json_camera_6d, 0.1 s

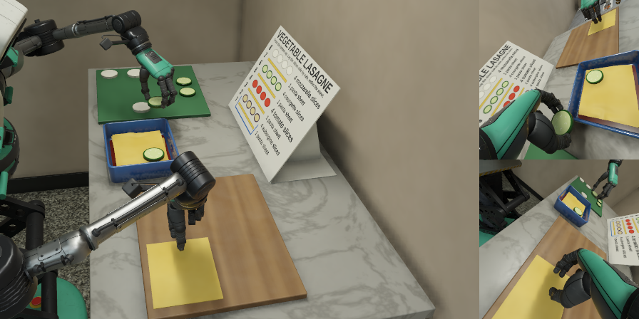R -122 158 988, -3 90 43, -23 -42 88, 27, tips 15 25 125, 24 68 125, 6 68 125, -10 41 66, -21 39 60. L -233 -169 1371, -5 82 57, -85 -34 40, 48, tips 15 -15 124, 24 -77 125, 6 -79 125, -9 -41 61, -21 -40 55. Base. Camera 771, 6 -82 -57
{"right": {"position": [-0.122, 0.158, 0.988], "rotation": [-0.972, 0.077, -0.220, -0.232, -0.424, 0.876], "gripper": 0.027, "thumb": [0.015, 0.025, 0.125], "index": [0.024, 0.068, 0.125], "middle": [0.006, 0.068, 0.125], "ring": [-0.010, 0.041, 0.066], "little": [-0.021, 0.039, 0.060]}, "left": {"position": [-0.233, -0.169, 1.371], "rotation": [-0.526, 0.466, -0.712, -0.849, -0.341, 0.405], "gripper": 0.048, "thumb": [0.015, -0.015, 0.124], "index": [0.024, -0.077, 0.125], "middle": [0.006, -0.079, 0.125], "ring": [-0.009, -0.041, 0.061], "little": [-0.021, -0.040, 0.055]}, "base": [0.000, 0.000, 0.000]}

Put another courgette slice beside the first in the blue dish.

{"right": {"position": [-0.122, 0.158, 0.988], "rotation": [-0.972, 0.077, -0.220, -0.232, -0.423, 0.876], "gripper": 0.027, "thumb": [0.015, 0.026, 0.125], "index": [0.024, 0.068, 0.125], "middle": [0.006, 0.068, 0.125], "ring": [-0.010, 0.041, 0.065], "little": [-0.021, 0.039, 0.059]}, "left": {"position": [-0.258, -0.149, 1.337], "rotation": [-0.527, 0.460, -0.714, -0.848, -0.342, 0.406], "gripper": 0.033, "thumb": [0.015, -0.019, 0.124], "index": [0.023, -0.075, 0.125], "middle": [0.006, -0.076, 0.125], "ring": [-0.010, -0.041, 0.061], "little": [-0.021, -0.040, 0.055]}, "base": [0.000, 0.000, 0.000]}
